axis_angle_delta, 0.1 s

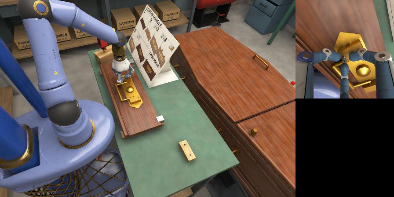R 344 232 66, 0 0 -100, 50 -87 -1, 22, tips 0 -19 132, 16 9 132, -16 9 132. Base. Camera 187 -467 809, 25 56 -79, 92 -38 2

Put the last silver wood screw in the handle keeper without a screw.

position: 0.0 0.0 0.3; gripper: 2.3; thumb: 0.0 0.0 0.0; index: 0.1 0.0 0.0; middle: -0.1 0.1 0.1
